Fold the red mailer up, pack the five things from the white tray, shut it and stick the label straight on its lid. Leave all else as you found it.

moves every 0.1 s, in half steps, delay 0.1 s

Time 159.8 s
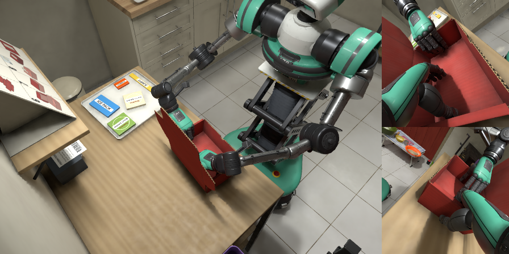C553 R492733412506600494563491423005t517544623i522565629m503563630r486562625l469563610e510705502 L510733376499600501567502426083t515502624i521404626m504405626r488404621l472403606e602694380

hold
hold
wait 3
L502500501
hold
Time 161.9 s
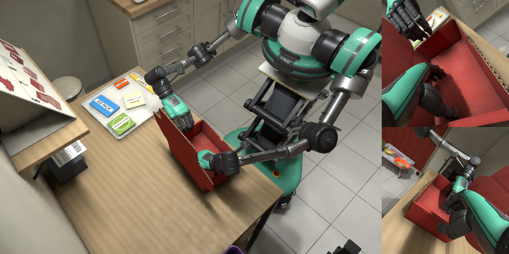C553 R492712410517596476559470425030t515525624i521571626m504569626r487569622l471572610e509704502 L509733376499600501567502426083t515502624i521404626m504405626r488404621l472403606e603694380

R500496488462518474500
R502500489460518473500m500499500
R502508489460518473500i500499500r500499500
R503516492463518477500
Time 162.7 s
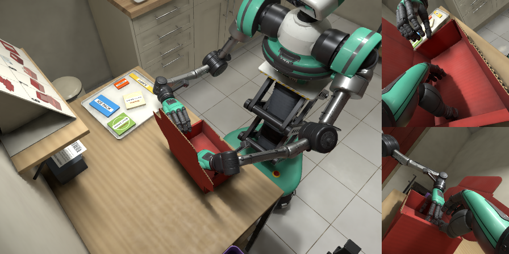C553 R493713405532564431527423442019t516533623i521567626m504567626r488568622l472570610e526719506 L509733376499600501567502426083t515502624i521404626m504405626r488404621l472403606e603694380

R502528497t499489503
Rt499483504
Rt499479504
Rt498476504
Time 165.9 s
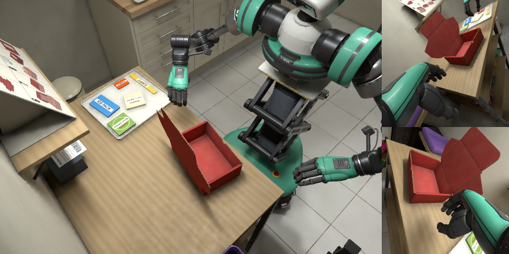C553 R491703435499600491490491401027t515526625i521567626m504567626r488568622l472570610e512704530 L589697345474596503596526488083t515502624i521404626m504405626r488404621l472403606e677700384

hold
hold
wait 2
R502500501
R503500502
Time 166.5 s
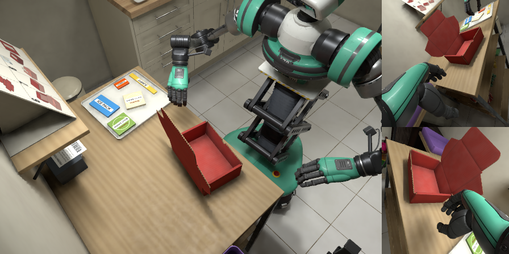C553 R491703435499600491490491401027t515526625i521567626m504567626r488568622l472570610e512704530 L590698344475597503596526489083t515502624i521404626m504405626r488404621l472403606e678700384

hold
hold
hold
Rt500498500i500504500m500501500
Rt500484502i500520500m500511501r500505500l500501500
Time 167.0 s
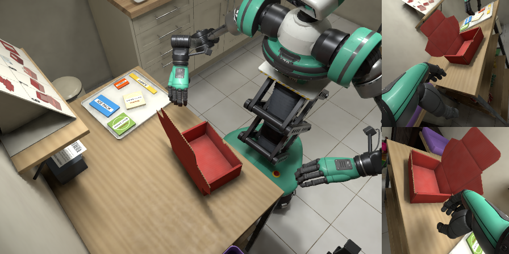C553 R491703435500600491490491401027t515526625i521567626m504567626r488568622l472570610e513704530 L590698344475597503596526489083t515502624i521404626m504405626r488404621l472403606e678700384

Rt500463498i500538495m500531498r499520500l499511499
Rt500449487i500551485m500547491r499540495l497527495
Rt498457483i500537485m500548483r500551485l496542485
Rt500473484r501538485l498540478
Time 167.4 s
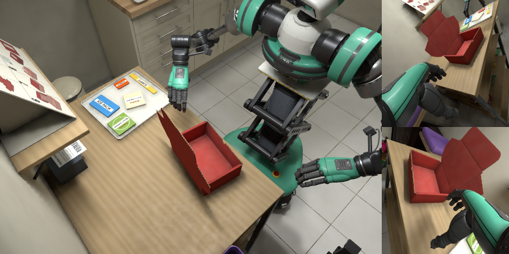C553 R491703435500600491490491401096t515482620i521614617m504607621r487599620l470590607e512704530 L590698344475597503596526489083t515502624i521404626m504405626r488404621l472403606e678700384

Rt501489491i500510493l500523484
Rt501496495m500505496r500509494l502509491
Rl500505494
Rl500504495 B498497503
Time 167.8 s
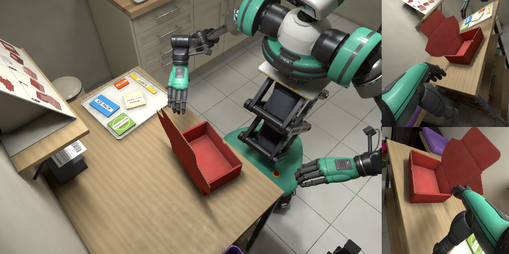C553 R491703435499600491490491401096t515464607i521629608m504629609r488629606l470622588e512704530 L590698344475597503596526489083t515502624i521404626m504405626r488404621l472403606e678700384

B493490511
B487480520
R499498509500500500500 B482471528
B479466533
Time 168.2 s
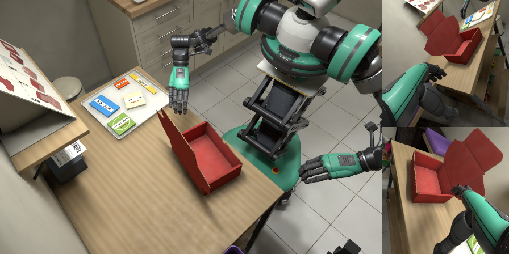C553 R492703437500600492494492401096t515464606i521630607m504630608r487630605l469625583e510704532 L594698350474597503596526493083t515502624i521404626m504405626r488404621l472403606e680700392

B479466534
B482471530
L502502494500500500500 B487479522
B493489512
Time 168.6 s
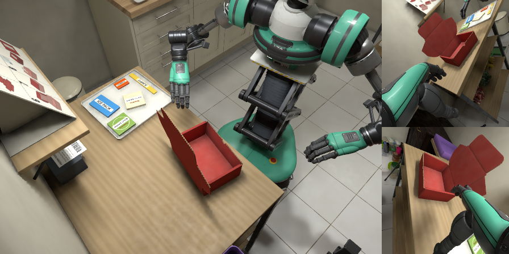C553 R493703443501600491503491400096t515464606i521630607m504630608r487630605l469625583e501704538 L603697366474597499597526502083t515502624i521404626m504405626r488404621l472403606e684700415

hold
hold
R503500497 L500502497
hold
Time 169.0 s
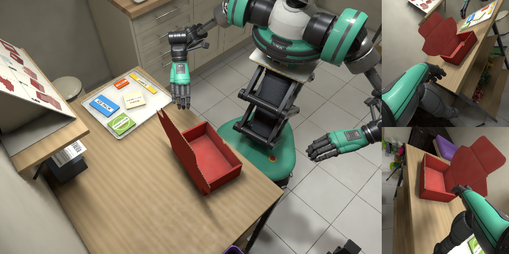C553 R493703442501600492505492400096t515464606i521630607m504630608r487630605l469625583e500704539 L604698367474597499597526503083t515502624i521404626m504405626r488404621l472403606e685700420

hold
hold
hold
R455508506501510498500
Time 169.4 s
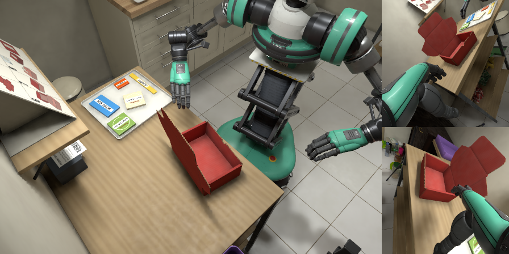C553 R493703443501600492505492400096t515464606i521630607m504630608r487630605l469625583e500704539 L604698367474597499597526503083t515502624i521404626m504405626r488404621l472403606e685700420

R410516515503520500500
R392520521503524500500
R391520519503524500500
R392518518503524500500
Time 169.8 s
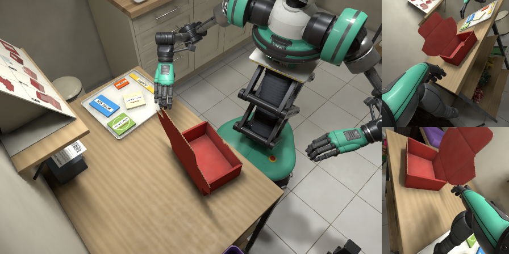C553 R472708446501600494488494401096t515464606i521630607m504630608r487630605l469625583e498702541 L604698367474597499597526503083t515502624i521404626m504405626r488404621l472403606e685700420

R395518518502524501500
R395518518502526501500
R392518518503526500500
R392520518504524501500
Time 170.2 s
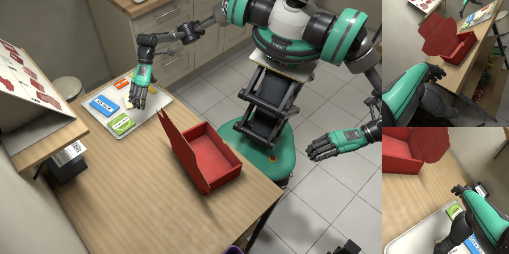C553 R451711449501600495472496404096t515464606i521630607m504630608r487630605l469625583e496700540 L604698367474597499597526503083t515502624i521404626m504405626r488404621l472403606e685700420

R395520518503524503500
R393518516502524501500
R393520516502524501500
R393520516503524503500
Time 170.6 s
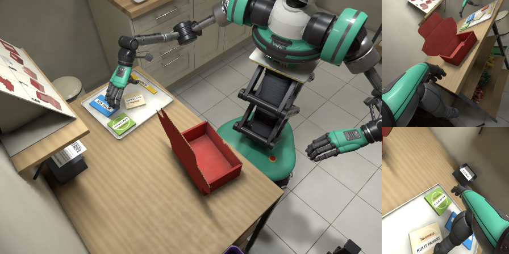C553 R427716454501600497455498411096t515464606i521630607m504630608r487630605l469625583e492695535 L604698367474597499597526503083t515502624i521404626m504405626r488404621l472403606e685700420

R396520516503526503500
R398518515502526501500
R405518513502522501500
R440510509503514503500
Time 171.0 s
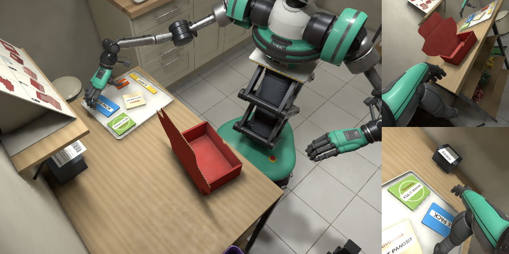C553 R402721458501600499438500422096t515464606i521630607m504630608r487630605l469625583e487684519 L604698367474597499597526503083t515502624i521404626m504405626r488404621l472403606e685700420

R479502503
hold
hold
R502508501t500502502i500497502m500498502r500498502l501498503
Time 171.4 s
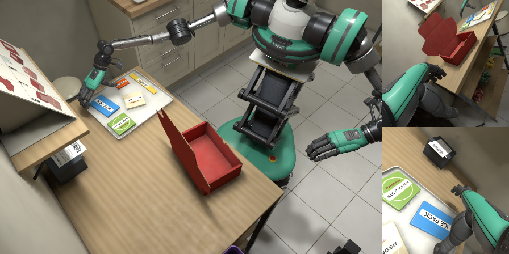C553 R399721458500600500436500423096t515464606i521630607m504630608r487630605l469625583e486682517 L604698367474597499597526503083t515502624i521404626m504405626r488404621l472403606e685700420

R503518503500498500500t500508507i500492507m500492507r500492507l502493508
R503522503t500512510i500488510m500488510r500488510l502490511
R503522503i500488509m500488509r500488509l502490510
R503522503t500507505i500486509m500488508r500487508l501489509
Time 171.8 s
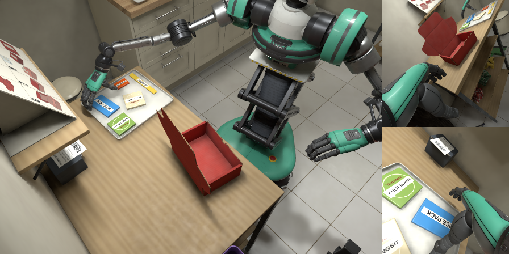C553 R400725459500600500437500423096t515473614i521620615m504621616r487621613l471617593e487684518 L604698367474597499597526503083t515502624i521404626m504405626r488404621l472403606e685700420

R502520501500498500500t500505503i500487508m500488508r500487507l500489508
R500522500t500504502i500487506m500488505r500488505l500490507
R500526500t500504502i500494503m500489503r500491503l500496503
R500528500t500506503i500497501m500495500r500497501l500497502
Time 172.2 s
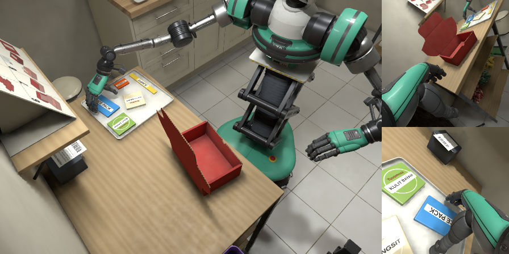C553 R400731459500600500438500422096t515481619i521603625m504604625r487604621l472603603e487685518 L604698367474597499597526503083t515502624i521404626m504405626r488404621l472403606e685700420

R500528500t500508504i500497500m500497500r500497500l500498501
R500518500t500508504i500497501l500498501
Rt500502501i500497501m500499501l500499501
Rt500510502i500493502m500496501
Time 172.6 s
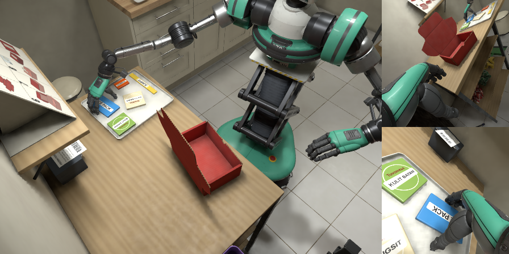C553 R400734459499600500437499422096t515488623i521601625m504601625r488601622l472601604e488686517 L604698367474597499597526503083t515502624i521404626m504405626r488404621l472403606e685700420

R500508503501500498500t501519503i500489502m500493501
Rt500504501i500502499m500500501
Rt500496499i500507498
Rt500495498i500504498m500497500r500497500l500497501
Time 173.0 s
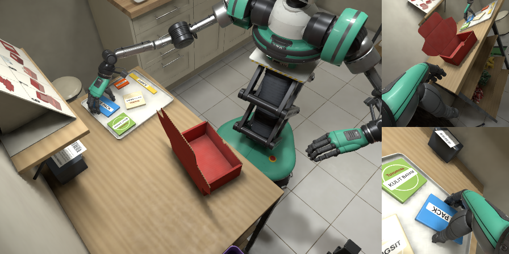C553 R400734459499600499437499422085t515498625i521597626m504600625r488601622l472600605e488686517 L604698367474597499597526503083t515502624i521404626m504405626r488404621l472403606e685700420

R502506501t500504499i500494499m500490500r500491500l500493503
Rt500511500i500488500m500488500r500488500l500490504
Rt500512500i500488500m500487500r500489500
Rt500505500i500494500m500494500r500495500
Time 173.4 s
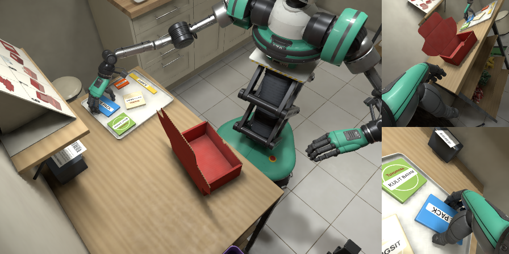C553 R399734459499600499437499422074t515503624i521590625m504592625r488590621l473588610e488686517 L604698367474597499597526503083t515502624i521404626m504405626r488404621l472403606e685700420

Rt500499500i500500501m500495501r500501500
Rt500504501i500498501m500499501r500499500l500498499
Rt500512500i500494500m500497500l500499499
Rt500519500i500490500m500496500r500498500l499500499
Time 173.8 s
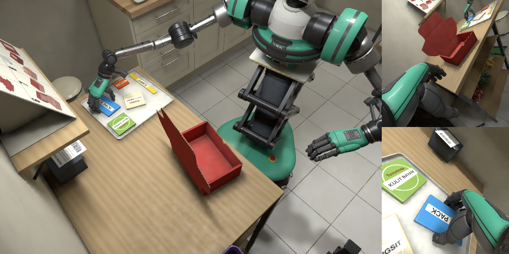C553 R400734459499600499437499422073t515502625i521590626m504591625r488590621l474585610e488686517 L604698367474597499597526503083t515502624i521404626m504405626r488404621l472403606e685700420

Rt500520499i500489499m500495500r500497500
Rt500518499l499503498
Rm500494500l499503498
Rl499503498
Rl499503498
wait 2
R502496501
R502482501
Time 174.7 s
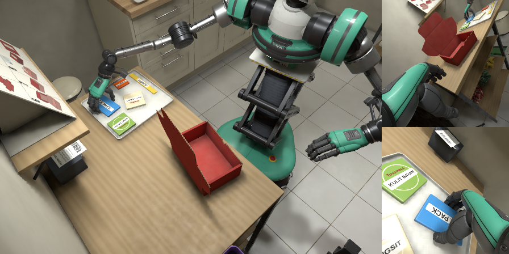C553 R400734459499600499437499422071t515504624i521589625m504590625r487590621l474582611e488686517 L604698367474597499597526503083t515502624i521404626m504405626r488404621l472403606e685700420

R499442502
R500412500
R502434501
hold
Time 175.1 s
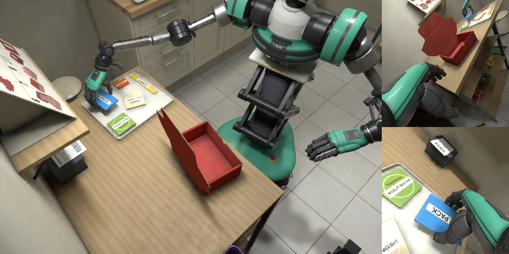C553 R400721459500600500437500422070t515504624i521589625m504589625r487589621l474582611e487684519 L604698367474597499597526503083t515502624i521404626m504405626r488404621l472403606e685700420

R500498500
hold
hold
R502498501
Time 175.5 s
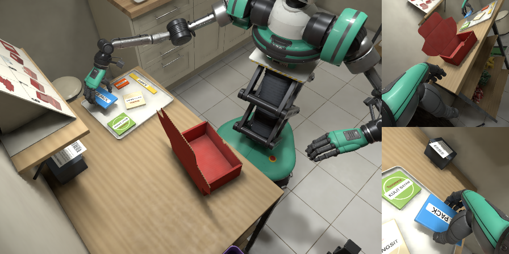C553 R400720459500600500437500422070t515504624i521589625m504589625r487589621l474582611e486683519 L604698367475597499597526503083t515502624i521404626m504405626r488404621l472403606e685700420

R522494496500502500500
R557486486500506500500
R588482478500508500500
R602480474500508500500
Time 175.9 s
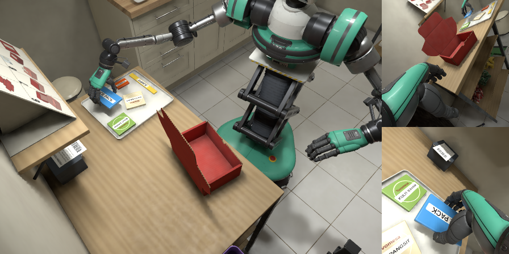C553 R408719457500600500435500424070t515504624i521589625m504589625r487589621l474582611e488688523 L604698367475597499597526503083t515502624i521404626m504405626r488404621l472403606e685700420

R606480472500508500500
R604480471501508498500
R606482470501508498500
R607482471501508498500
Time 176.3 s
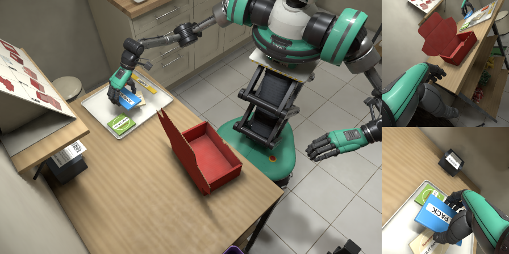C553 R431715451499600500431499428070t515504624i521589625m504589625r487589621l474583611e493697532 L604698367474597499597526503083t515502624i521404626m504405626r488404621l472403606e685700420

R607480471500510497500
R606480472500510497500
R606480470501508498500
R606482470501508498500
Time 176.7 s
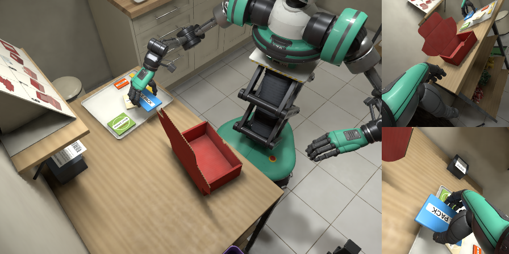C553 R454711444500600500426500433070t515504624i521589625m504589625r487589621l473583611e496701533 L604698367474597499597526503083t515502624i521404626m504405626r488404621l472403606e685700420

R604482465501508498500
R599484456501508498500
R591486441500508500500
R577492423500508500500
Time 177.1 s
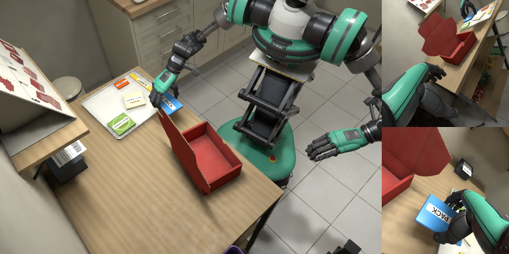C553 R476708436500600500422500438070t515504624i521589625m504589625r487589621l473583611e499705525 L604698367475597499597525503083t515502624i521404626m504405626r488404621l472403606e685700420

R564496410501508498500
R558498405501508498500
R557498404500508500500
R558498405499508502500
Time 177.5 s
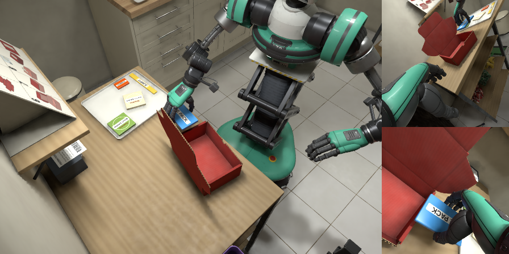C553 R492707414500600501417501444070t515504624i521589625m504589625r487589621l473583611e505703500 L604698367475597499597525503083t515502624i521404626m504405626r488404621l472403606e685700420

R558496405499508502500e531470415
R558496405498508499500e517450422
R554504407498506499500e512438431
R549520413497504500500e517446441
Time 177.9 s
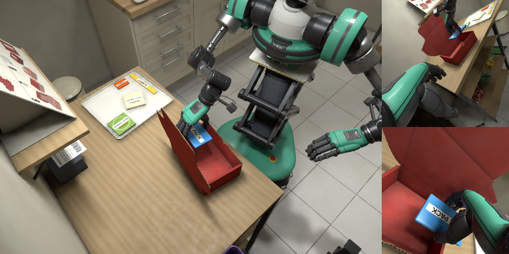C553 R503706395500600501414501448070t515504624i521589625m504589625r487589621l473583611e509697486 L604698367475597499597525503083t515502624i521404626m504405626r488404621l472403606e685700420

R540544429e528476458
R523578461e526512485
R509596487e516532509
R500596500
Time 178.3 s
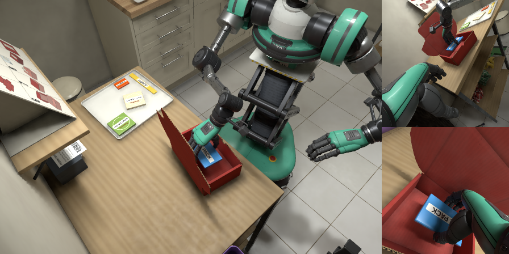C553 R510719382500600501414500449070t515504624i521589625m504589625r487589621l473583611e514691477 L604698367474597499597526503083t515502624i521404626m504405626r488404621l472403606e685700420

R497578503
R499550502500500500500
R500528500
R502510501
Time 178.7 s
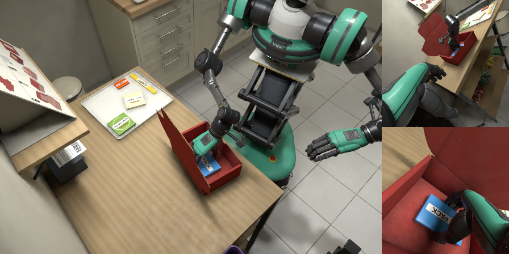C553 R510734382500600500414500449070t515504624i521589625m504589625r487589621l473584611e517697479 L604698367474597499597526503083t515502624i521404626m504405626r488404621l472403606e685700420

hold
Rt499518500m501496500r501497500l499502499
hold
Rt499511500i500494500m500497500r500498500l500501499
Rt500502500i500499500m500499500r499500500l500501500
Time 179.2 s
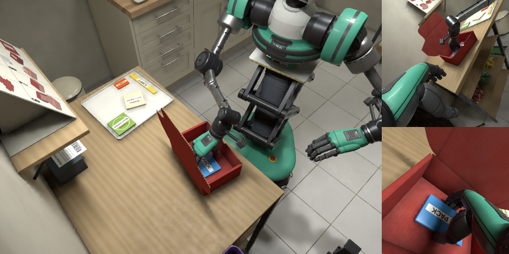C553 R510734382499600500414500449070t515504624i521589625m504589625r488589621l473583611e517697479 L604698367474597499597526503083t515502624i521404626m504405626r488404621l472403606e685700420

Rt501499500i500501500m500501500r499501500l500503499
Rt501499500i500502500m500502500r500502500l499504499
Rt500499500i500502500m500503500r500503500l499504499
Rt500498500i500503500m500504500r500503500l499505499
Rt500494500i500508500m500509501r500507500l499510497
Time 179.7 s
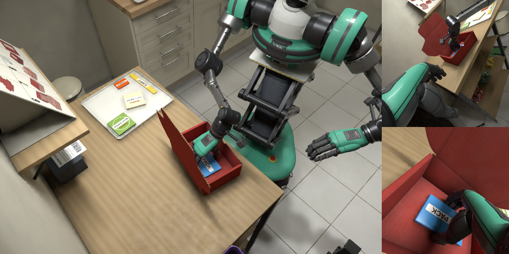C553 R510734382500600500414500449075t515501624i521591625m504591624r487592621l473584611e517697480 L604698367474597499597526503083t515502624i521404626m504405626r488404621l472403606e685700420

Rt500493500m500511501r500507500l499511496
Rt500496500i500507500m500511501l499510496
R497504500i500502500m500509500l499507497
Rm500507500
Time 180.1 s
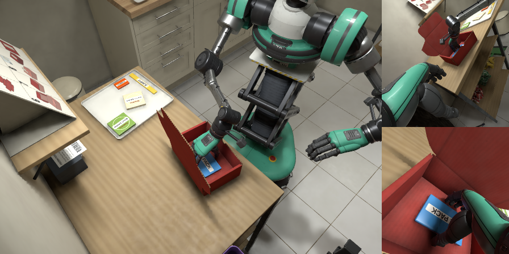C553 R510734382499600500414499449091t515495624i521600625m504601625r487599621l473595607e517697480 L604698367474597499597526503083t515502624i521404626m504405626r488404621l472403606e685700420

Rm500505500
R499486502m500503500
R497442500m500502500l500502499
R497402500m500496500
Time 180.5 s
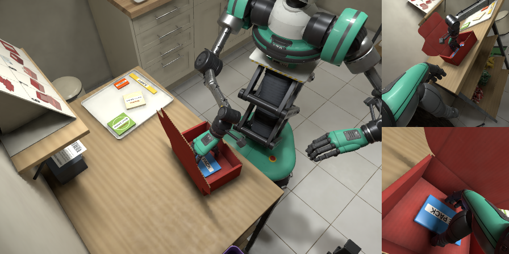C553 R510728382500600500414500449093t515495624i521599625m504605625r487599621l472597606e516696479 L604698367474597499597526503083t515502624i521404626m504405626r488404621l472403606e685700420

R496390507500496500500m500495500e478462489
R486402525500488500500m500495500e462470510
R466434558500476500500e438490550
R451466582501466498500e427508585
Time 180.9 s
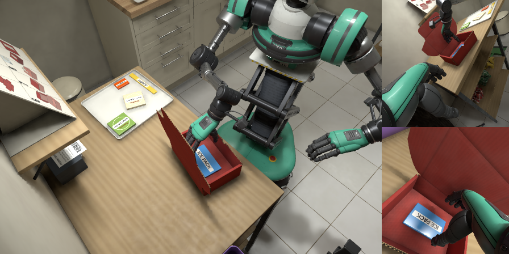C553 R507709389499600500419499441090t515495624i521599625m504599625r487599621l472598606e508690482 L604698367474597499597526503083t515502624i521404626m504405626r488404621l472403606e685700420

R443488594501462498500e430518603
R442498598501462498500e440516612
R443502596501464498500e451510619
R443500596500464497500
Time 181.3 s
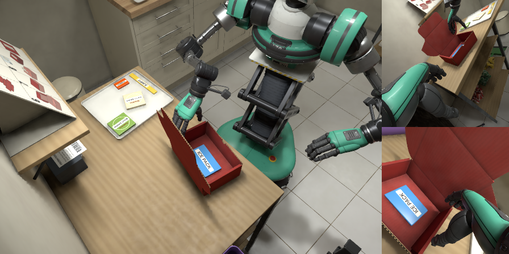C553 R494707409499600500438500421090t515495624i521599625m504599625r487599621l472598606e494693506 L604698367474597499597526503083t515502624i521404626m504405626r488404621l472403606e685700420

R443502596501462498500
R440504597500462500500
R439504595500464500500
R436506590501464498500
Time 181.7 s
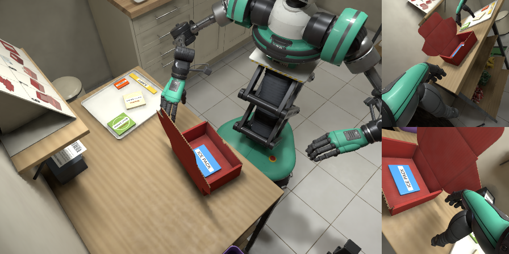C553 R482708430499600500463500407090t515495624i521599625m504599625r487599621l472598606e489690533 L604698367474597499597526503083t515502624i521404626m504405626r488404621l472403606e685700420

R428510580501464498500
R419516573500464497500
R414520566498464499500
R410522562500464500500
